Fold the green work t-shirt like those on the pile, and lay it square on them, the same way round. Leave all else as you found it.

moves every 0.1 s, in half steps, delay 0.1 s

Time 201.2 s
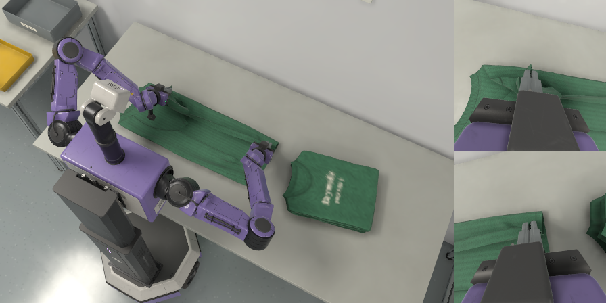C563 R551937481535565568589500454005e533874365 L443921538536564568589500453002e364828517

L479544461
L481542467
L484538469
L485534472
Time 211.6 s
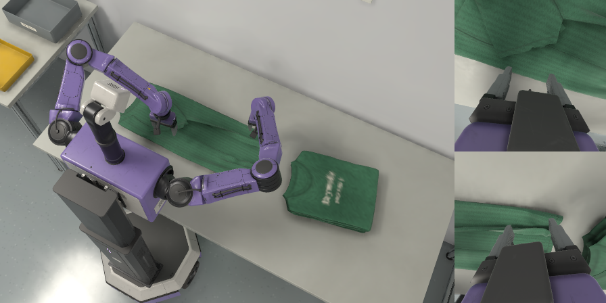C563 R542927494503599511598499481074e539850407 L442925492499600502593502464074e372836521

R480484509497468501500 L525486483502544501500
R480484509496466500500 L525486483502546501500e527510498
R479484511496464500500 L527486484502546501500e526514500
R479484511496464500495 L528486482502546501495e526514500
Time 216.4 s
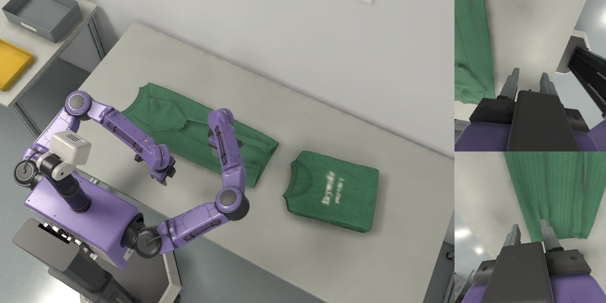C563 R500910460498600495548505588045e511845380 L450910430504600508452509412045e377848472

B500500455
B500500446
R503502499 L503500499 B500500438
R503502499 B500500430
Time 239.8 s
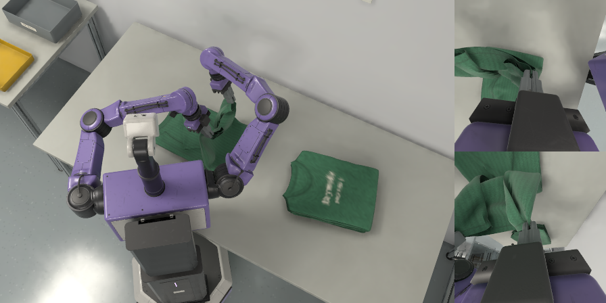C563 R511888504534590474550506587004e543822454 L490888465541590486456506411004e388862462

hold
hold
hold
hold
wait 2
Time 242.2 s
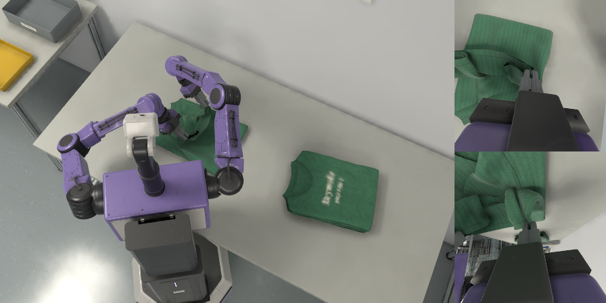C563 R483918518553577465549506587004e502842478 L463919479559578478458505409004e359893452

R454552525496500491500 L451550526495500492500
R456544525497500493500 L456544522497500493500
R460538522499498494500 L459538519499500494500
R467530519499500494500 L466530516498500496500
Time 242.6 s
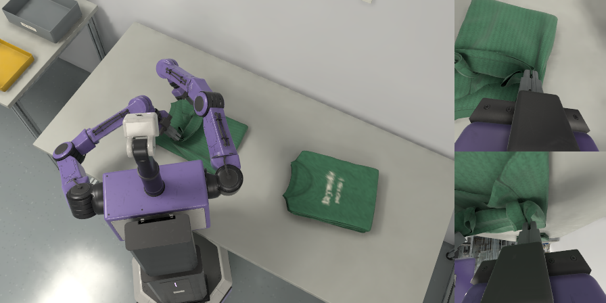C563 R475928523557573463550505587004e488857479 L454928483563574476459505409004e354899446

R473524514 L471524512498500496500
R483514508 L482516510
hold
R499502502
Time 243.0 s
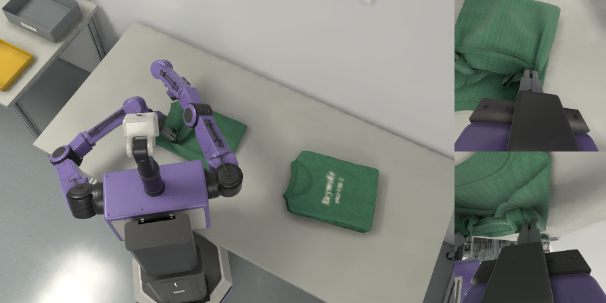C563 R469932525558572462550505586004e479871476 L449932486565572475459505409004e351901444

hold
R500500500
hold
R499500502502498501500 L498500499501500503500
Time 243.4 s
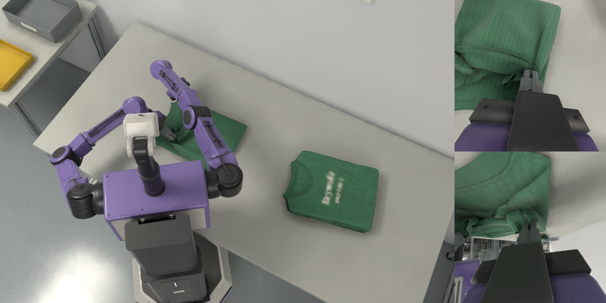C563 R469932525559572462550505587004e478873476 L449932486565572475459505409004e351901444

R498502503502498504500 L494500499502500504500
R496502507505498508500 L490502496503500507500
R492504509505500510500 L488504497503502511500
R491504511509500513500 L483504497503502514500
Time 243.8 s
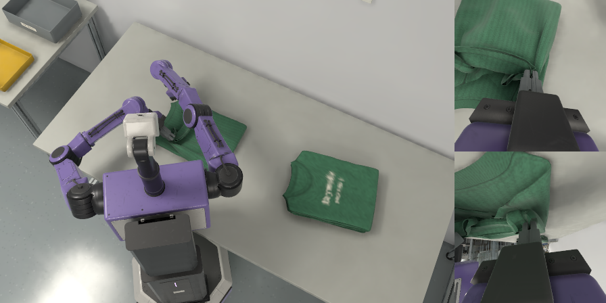C563 R469933526557574464549505587004e479871476 L448933486563574475459505409004e351900444

R490504512510498514500 L482504496507502516500e495490504
R490504515510498514500 L480506494507502516500
R490504515510498514500 L483506494507502516500
R490504512509498513500 L483504497505502515500
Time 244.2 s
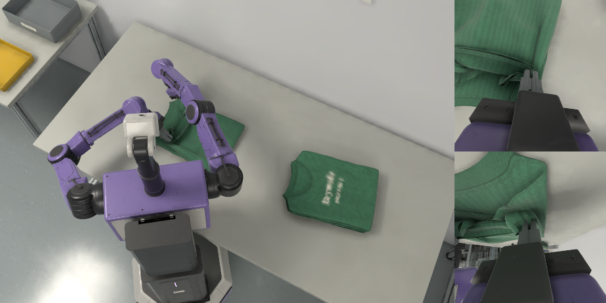C563 R467934528552579468548504588004e482866478 L445934485556580477457504410004e350899444

R493504512508498510500 L485504498503502514500
R496502507506498509500
R498502503
L498500499
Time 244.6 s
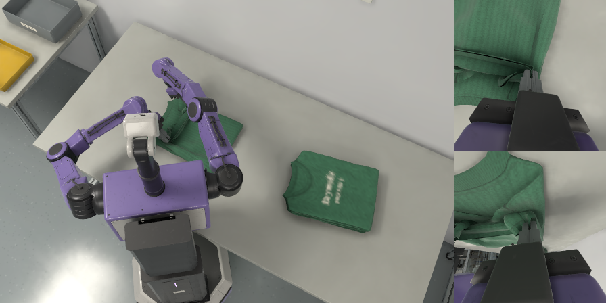C563 R466934530547584472547503588004e484863478 L443934485550584478456503410004e349896445

L498500499
hold
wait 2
R498500499500502500510 L500500500502500501510
R497500501499502502516 L499500502503498502516
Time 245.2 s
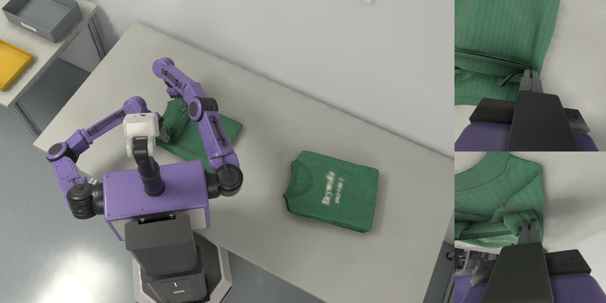C563 R466934530547584473547503588006e484862478 L443934485550584478456503410004e349896445

R496498500498502503500 L498498503504498500500
R496498500497502505516 L496498502506496501516
R497496501497504505500 L498496503506496501500
R497494501497504508503 L499494502508496503503
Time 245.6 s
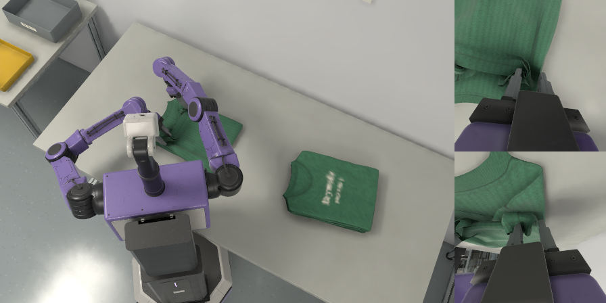C563 R465934530545585471548505588036e484863478 L442934485550585481457505410036e348896445

R498486499501504513500 L501486503509498508500
R499478497505502518500e550444507 L502480501512498515500
R500466496511500524500 L504468500512500522500e514468523
R503460492513500525503 L509460501513500525503
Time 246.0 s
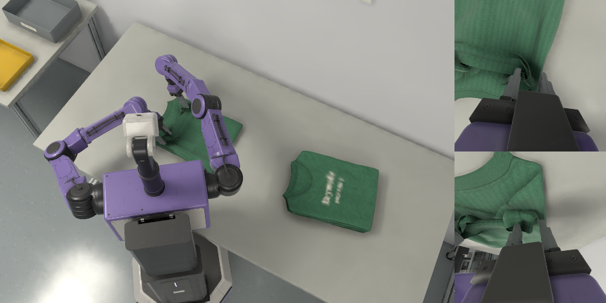C563 R465932530538588471549507587039e487859479 L442932486545588487459508409039e348894446

R505464489514500527500 L513464501514500527500
R508474486512500526500 L515474502513500525500
R513486482511500524500 L520486498513500525500
R517494480510500522500 L525494497512500522500
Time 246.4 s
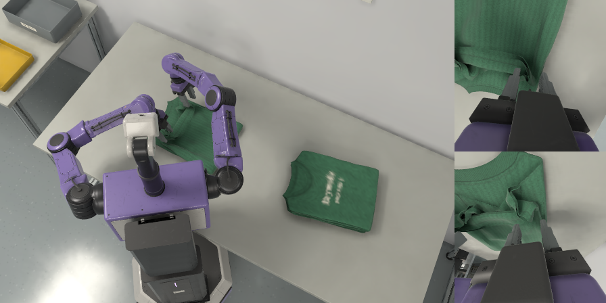C563 R466927528524595478548508588042e500846479 L444926486532595494457508410042e352887451

R522498476509500520500 L532500494511500521500
R526500474509500520500 L536500495508500517500
R526500474508500517500 L538502493507500516500e547482523
R526500474508500514500 L535500493508500514500e547486520
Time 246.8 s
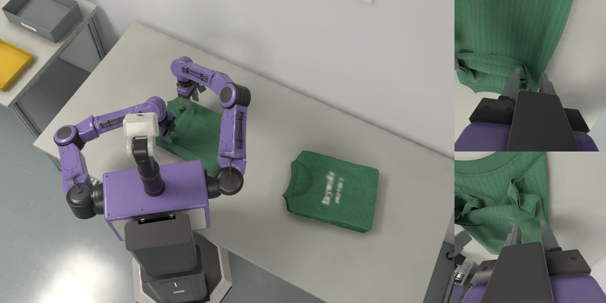C563 R470926524513598484547508588042e513839477 L450926485521598499456509410042e359881456

R522500476505500510500 L530500493507500511500
R519500481504500509500 L527500495506500509500
R512500489 L517500496
hold
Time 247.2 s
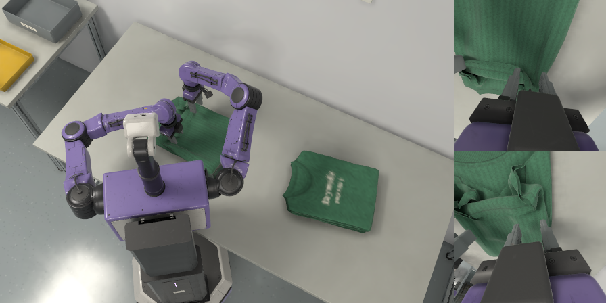C563 R473926521506599487546508588042e523836474 L455926484514599503456509411042e366879459

hold
L500500500500500500500
hold
hold
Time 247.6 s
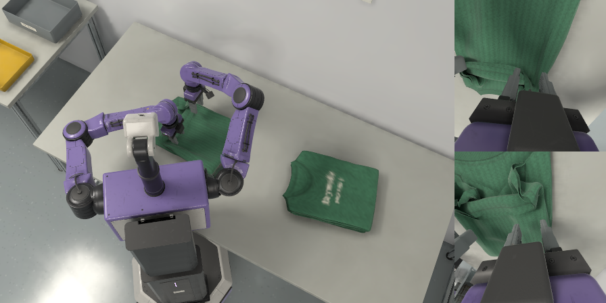C563 R474926520505599487546509588042e524836473 L455926484513599503456509411042e367879459

R501500498
R501504498502500501500 L500504500499500502500
R502510497 L503510499
R505518496503500502500 L507518500500500504500
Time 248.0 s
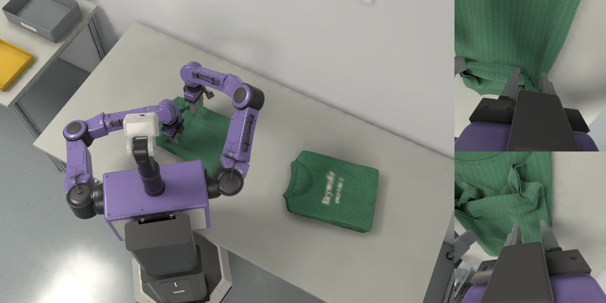C563 R474927520505599488546509588042e524836473 L455927484513599503456509411042e368878459

R508524495505500503500 L510524499501500506500
R508528495505500503500e519512500 L510528499500500507497
R508528495507500504500 L507528500500500507497
R503530495507500504497 L506530501500500507500
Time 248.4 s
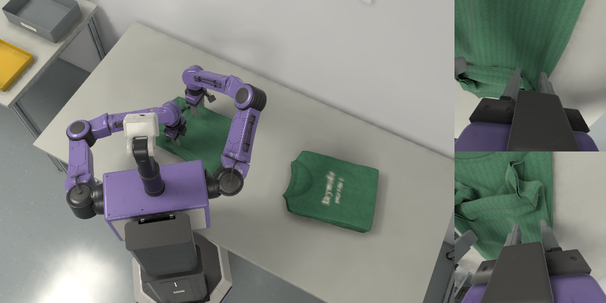C563 R475931519504599490546507589042e526836473 L457931484510599503455507411039e370879460

R502528497508500505500 L503528502500500507500e522512502
R501526498508500505500 L503526502501500510500e521512501
R500522500507500507500 L502522501501500510500
R493518503506500506500 L495518504501502510500
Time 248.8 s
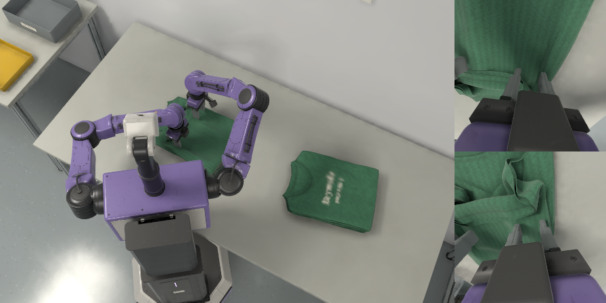C563 R475935519501600495545504589039e529838473 L458935484505600503455505411039e374881460

R484514507 L483512508
R474508512 L473508514
R465504518 L463504517
R458502521 L459502519500500500497
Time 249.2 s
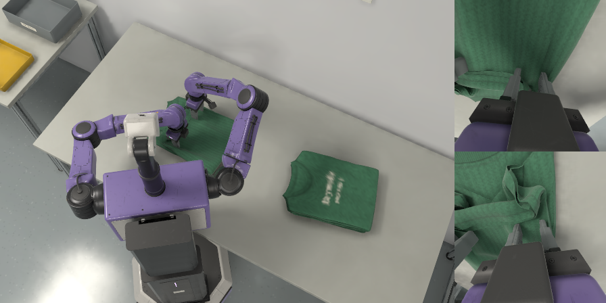C563 R473938520498600496545504589039e528840474 L455937486501600503454503411039e374881460

R458500521 L459502519
R460500522 L459500519e468506491
R460498522 L459500519
R460500522 L457500520
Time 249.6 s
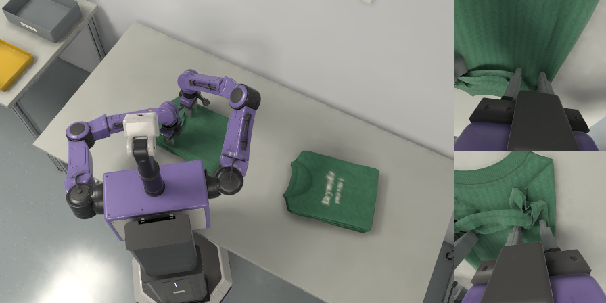C563 R466938524499600496545504589039e522841476 L448938489501600503454503411036e369881459

R457498523 L457500520
R457500523502500501497 L456500522500500500503
R456500525 L456500522
R456500525 L456500522e468504487
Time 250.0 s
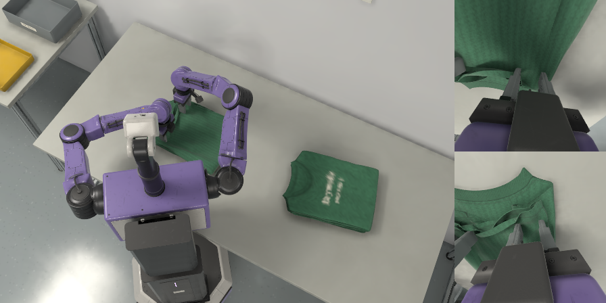C563 R459938528498600497545504589036e515844478 L441938492501600503454504411039e364881458

R456500525 L454500521500498500497e471508486
R456500525 L455500519
R456502525 L454502521
R459502524500500500503e458532507 L455504519500500500500
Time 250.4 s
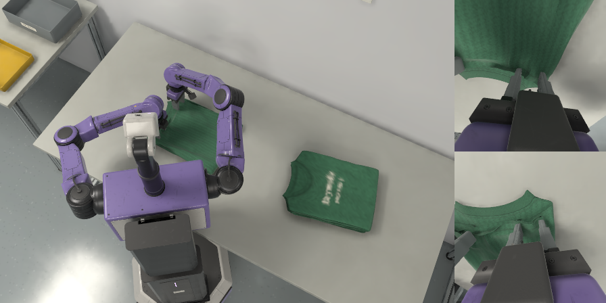C563 R451938532498600497545504589036e508847480 L433938496502600503455504411036e359882455

R459504524e459536505 L457502520
R462504523 L459502517
R465502523503500499497 L462500516500500500503
R468500520 L465502514
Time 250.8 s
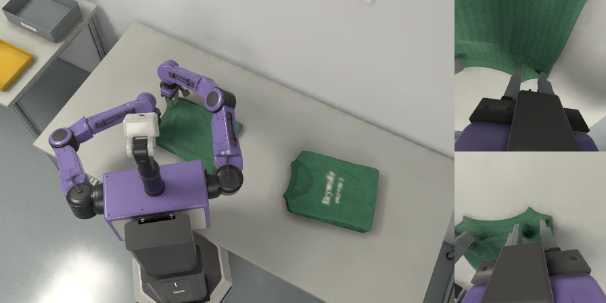C563 R445938536498600496545504589039e500853481 L426938499502600503455504411036e354882453

R473500516 L470500510
R479496515500500500500 L474496507
R483492515 L478490505
R486486515 L481484504
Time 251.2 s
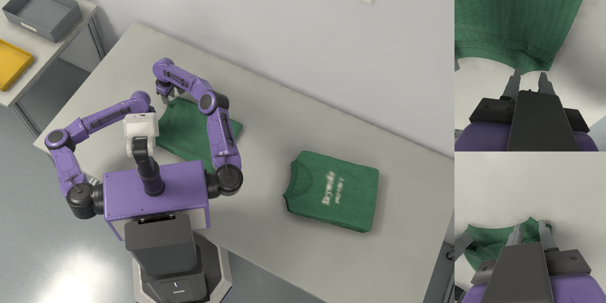C563 R440938539499600497545503589036e494857480 L421938501502600503455504411039e351882452

R489480514500500500503 L483480501e490492496
R491476511 L484476499e490492496
R493474512 L487476499e492490497
R494476510 L488476500e492488497
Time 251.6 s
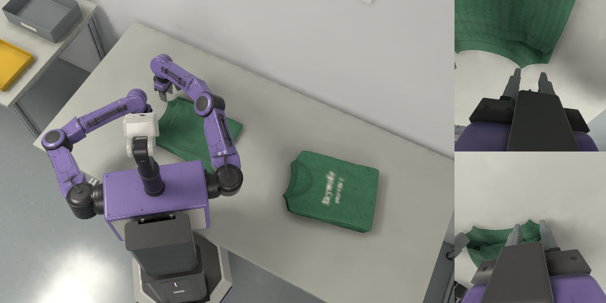C563 R438935541499600497545504589039e490859480 L418935501502600503455504411039e349881451

R496478510 L489478498e494488499
R499484506 L492484497e493496496
R500490504 Le497498498
hold
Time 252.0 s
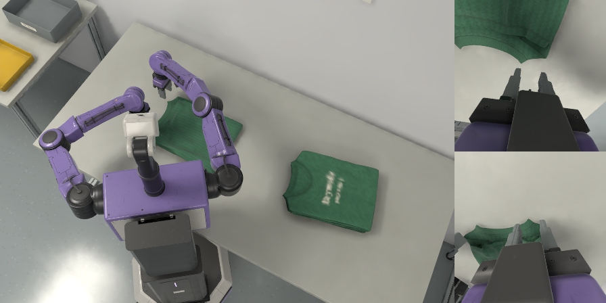C563 R438931543499600497545504589039e488859479 L416931501502600503455504411039e347879450

L500500500
hold
hold
R503500499 L501498498500486500500
R506500499 L501496494500472500503
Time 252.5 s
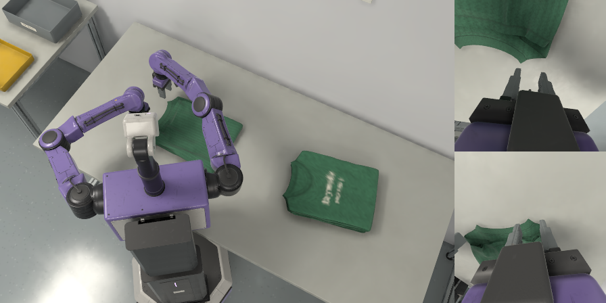C563 R438931543499600497545504589039e488859479 L416931501502600503455504411039e347879450

R509500496 L503496492499454497500
R512500496499500502503 L505496489499442497500e494488499
R515500495 L505494489500430496500e492486497
R518502495496500502505 L507494485500420496504e492484497
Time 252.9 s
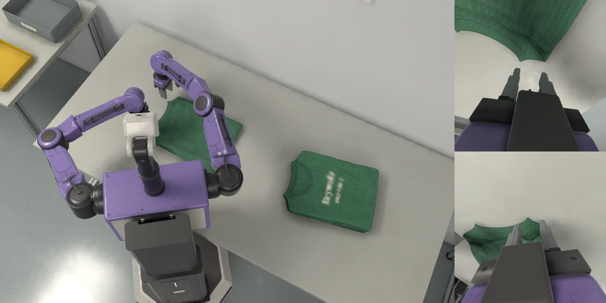C563 R439931542498600497545504589042e490857480 L417931500502600503480504402042e347877450

R518500495 L507494485499410494500e492478497
R520500494496502502500 L508496484499404494503e494476499
R520500494 L511496483499396494500e496472500
R523502493497502501504 L511496483499390494503e496470500
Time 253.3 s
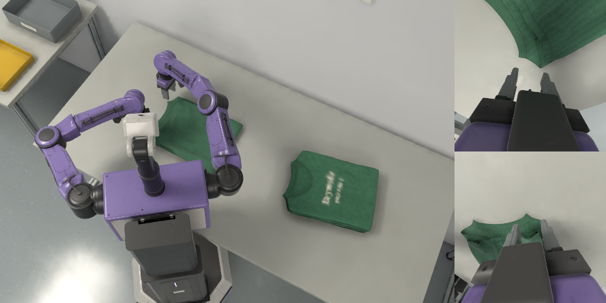C563 R442931541497600495546506589044e493856480 L418930497503600505532504405049e345873450

R524502492497500501500 L513498482498384492500e501468503
R524502492496500502500 L515498483498380492500e502470504
R524500492496502502500 L518500486498380492500e507472504
R524500492496502502505 L520500487496380491500e508476505
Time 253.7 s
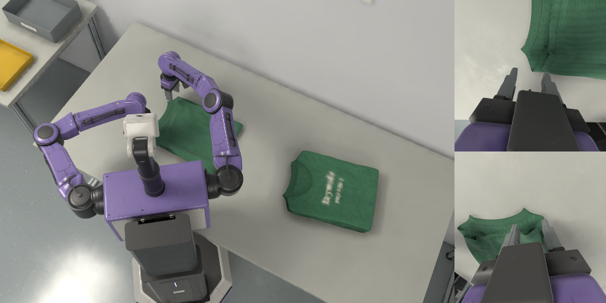C563 R446932540496600493546508588048e498855481 L420930494503600506584501446052e345868450

R526502493 L521504485497384489500e505478503
R524502492496500502500 L520504487499386487500e503478502
R523502493e525496502 L520506487497390489500e507476504
R520502494496500502503 L520506487497396489500e511474505
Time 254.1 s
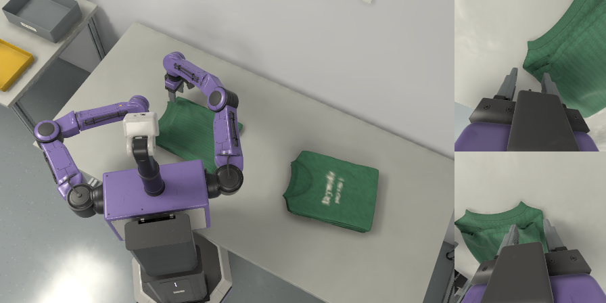C563 R450932539495600491547510588053e502852481 L423930492505600508599494511052e346864451

R520502494497502501500 L520508487497402489500e511480505
R518498495497502501500 L519506488499410490500e510480504
R518498495497502501500 L517506492498420492500e513482506
R515500495 L514506492498430492500e513486506
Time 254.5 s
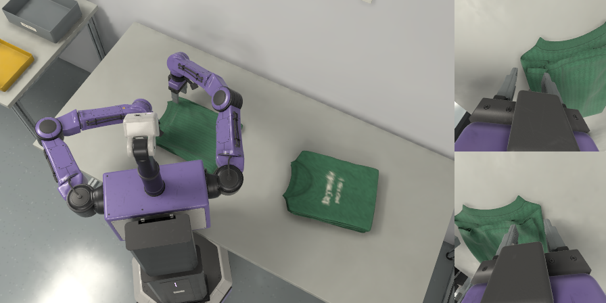C563 R454932538494599490547512587056e506852481 L427931490506599510577489563052e348860451

R512502496 L514506492499442494500e513486506
R510502499497500501503 L511506493499452494500e511490505
L508504495499470497500e510492504
R503500499 Le502500501
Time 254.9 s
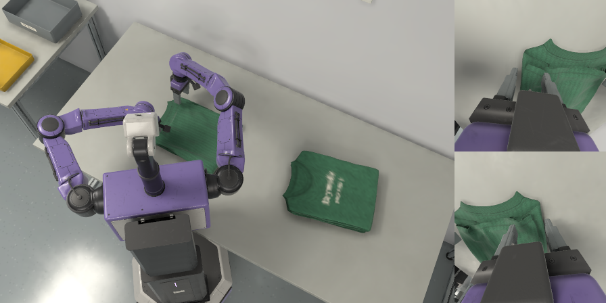C563 R456933538494599489547513587059e508852481 L429932489506599511551488585052e350858452

R501500498500500500500 L500500500500496500500
hold
hold
hold
hold
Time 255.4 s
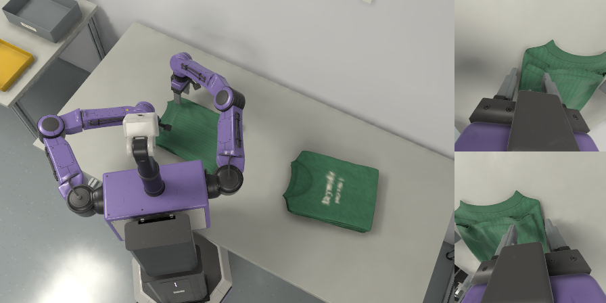C563 R456933537494599488547513587059e509852481 L429933489506599511548488587052e351858452

hold
R498504499 L501504498
R500508500 L501508498
R501516498 L503516499
R503520499 L502520501
R503524499 L504524500
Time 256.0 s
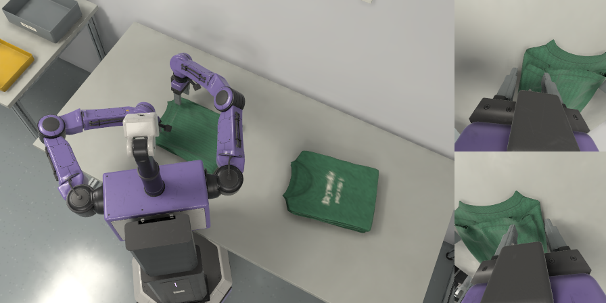C563 R456934537494599488547513587059e508853481 L429934489506599511548488587052e351858453

R503526499 L504526500
R504528498 L504528500
R504530498 L502530501
R504528498 L503528499e501522503
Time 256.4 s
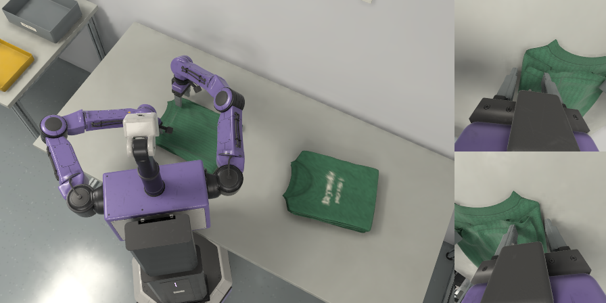C563 R456938537494599488547513587059e508854481 L430938489506599511548488587052e352860454

R503524499 L503526499
R501520498 L503520499
R501516498 L503516499
hold
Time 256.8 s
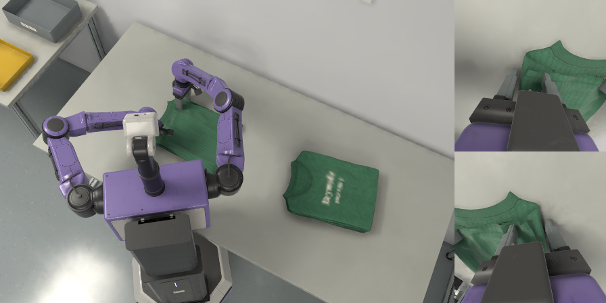C563 R457942537494599488547513587059e508856482 L431943489506599511548488587052e353863454

R502506501 L500504500
hold
hold
R500502500
